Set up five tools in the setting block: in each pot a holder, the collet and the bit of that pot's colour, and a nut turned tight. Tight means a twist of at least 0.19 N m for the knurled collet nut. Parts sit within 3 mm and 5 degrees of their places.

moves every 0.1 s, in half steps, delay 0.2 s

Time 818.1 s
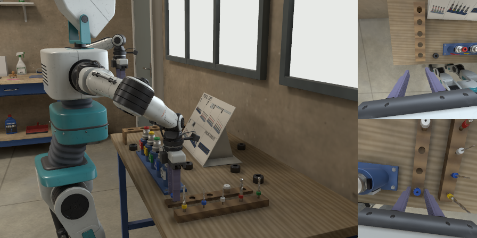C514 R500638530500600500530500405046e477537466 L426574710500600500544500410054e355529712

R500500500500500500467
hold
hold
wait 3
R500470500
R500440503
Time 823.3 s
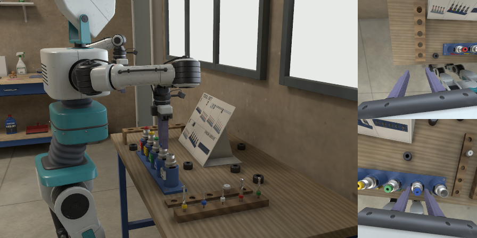C514 R488610586500600500530500405046e510529516 L426574710500600500544500410054e355530712

R554460465
R580478448
R588494439
R587506441
R587514441
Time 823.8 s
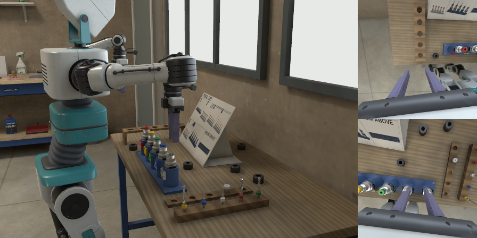C514 R501601578500600500530500405046e507526505 L426574710500600500544500410054e355530712

R587518441e480508460
R587522441e485506472
R587524444e488510478
R584530444e491512483
R581540444e497514494
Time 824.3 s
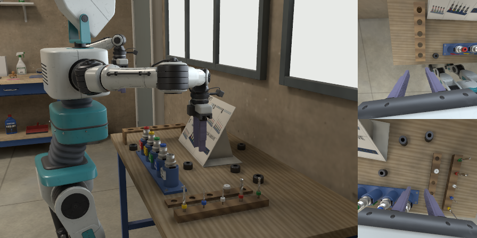C514 R525605561500600500530500405046e501529491 L426574710500600500544500410054e355530712

R576550450e501514501
R563560458
R544566473
R523562486
R508544497
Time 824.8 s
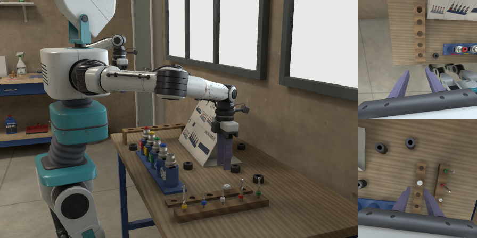C514 R545619547499600500530500405046e500533490 L426574710500600500544500410054e355530712

R500526500
R500512500500502500500
hold
R499500501500500500500
hold
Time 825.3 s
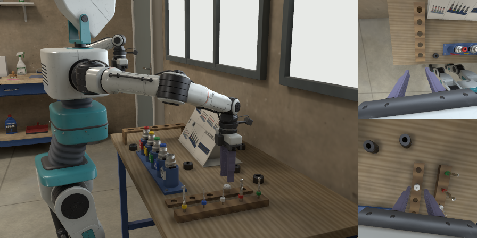C514 R547628546500600500529500404046e501536492 L426574710500600500544500410054e355530712

hold
R500518503
R502538504
R502542504
R500534500
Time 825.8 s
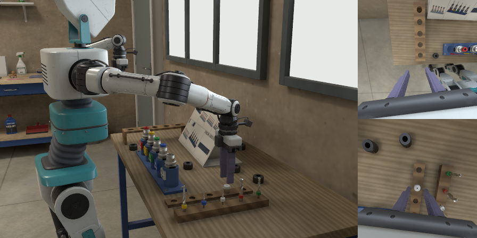C514 R547631547500600500529500404046e502537492 L426574710500600500544500410054e355530712

R500522500
R500512500
hold
hold
R500500500500500500460
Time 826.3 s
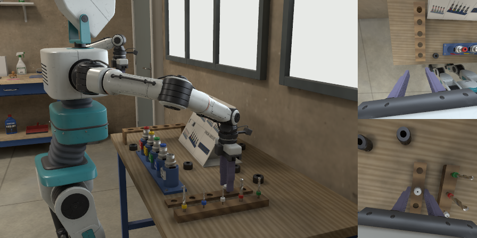C514 R547637547500600500529500404046e503540495 L426574710500600500544500410054e355530712

R500500500500500500460
R500500500500500500460
hold
R500500500500500500460
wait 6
R500472500
R499442501
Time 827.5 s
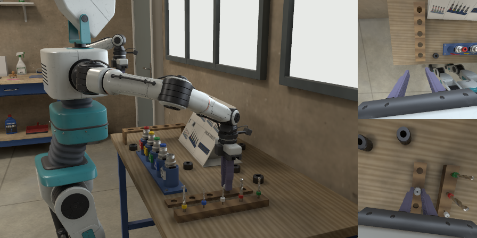C514 R547637547500600500529500404025e503540495 L426574710500600500544500410054e355530712

R492418503
R482408505e489464479 Le499500499
R468408511e488464481
R451416518
R437426521
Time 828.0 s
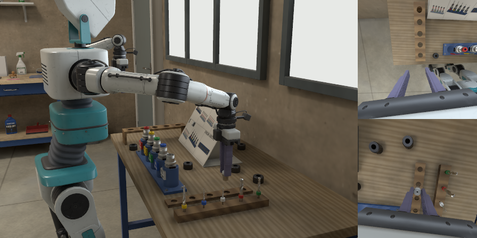C514 R545621548500600500529500404025e500534490 L426574710500600500544500410054e355530712

R427436523
R421448528
R416454529
R412460531
R409468531
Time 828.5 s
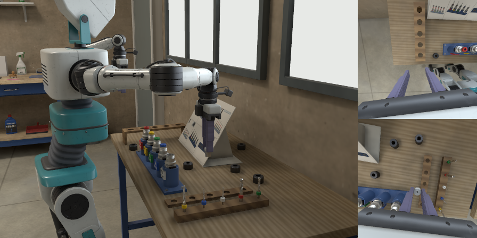C514 R528602554501600500529500404025e497529485 L426574710500600500544500410054e355530712

R407476531e506482511
R409484531
R425504526
R446526521
R471532511
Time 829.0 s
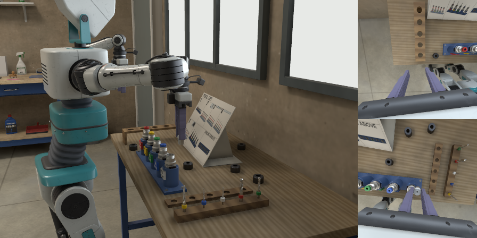C514 R503593562501600500529499404025e498525487 L426574710500600500544500410054e355529712

R490528502
R497516500
R500504500
hold
hold
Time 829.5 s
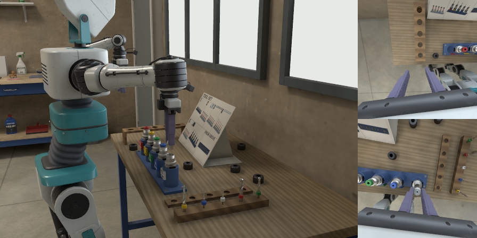C514 R495600564500600500529500404025e500527490 L426574710500600500544500410054e355529712

hold
R500520500
R497542500
R497544500
R500534500
R500520500
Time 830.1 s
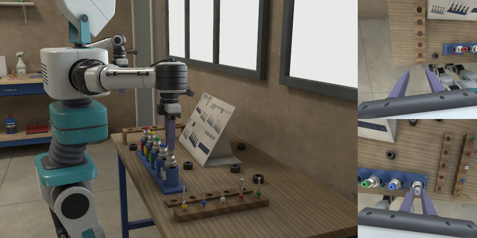C514 R495606564499600500529500404025e500528490 L426574710500600500544500410054e355529712

R500512500
hold
hold
R500502500500500500521
hold
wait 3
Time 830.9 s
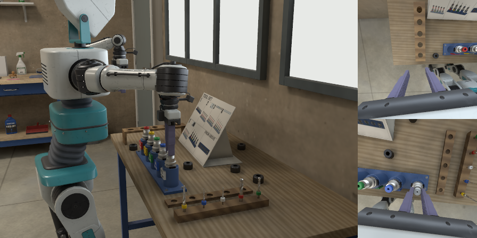C514 R495610564500600500529500404025e500531490 L426574710500600500544500410054e355529712

hold
R501496499
R507476495
R519458488
R544460470500504500500
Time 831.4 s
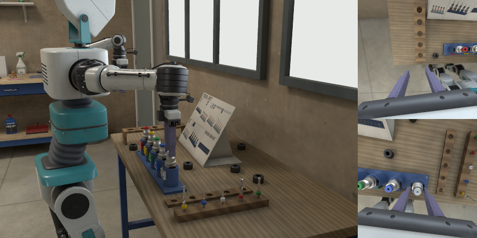C514 R495610564500600500529500404046e500531490 L426574710500600500544500410054e355529712

R567474453500510500500
R577484446500512500500e469496460
R578490444500512500494
R580492445499512499500
R580494445499512499500
